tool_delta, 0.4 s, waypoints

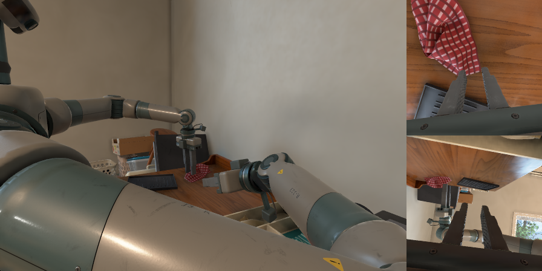R 29 253 642, -48 37 79, -86 -2 -52, 26. L -54 369 1065, 7 100 4, 69 -2 -73, 31. Base. Camera 423, 0 18 98, 100 -2 0

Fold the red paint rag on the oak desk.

R500500503500497498500 L500493544503491494500 B500500500
